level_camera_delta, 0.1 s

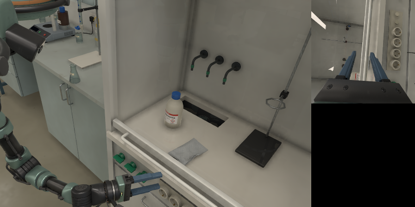R 49 696 547, 93 9 36, -7 99 -8, 44. Camera 1676, 4 57 82, 100 -6 0

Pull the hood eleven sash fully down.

done
